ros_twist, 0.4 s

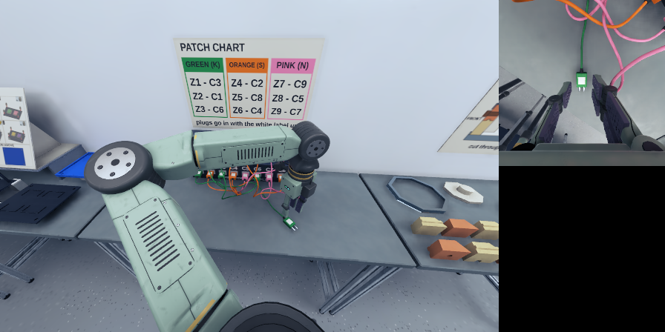R 590 -2 927, 0 0 -100, 81 -59 0, 36. Base. Camera 238 26 1360, 75 23 -62, 30 -95 0

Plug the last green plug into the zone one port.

twist: {linear: {x: 0.000, y: 0.001, z: -0.094}, angular: {x: 0.00, y: 0.00, z: 0.00}}
gripper: {position: 0.036}
cmd_vel: {linear: {x: 0.000, y: 0.000}, angular: {z: 0.000}}
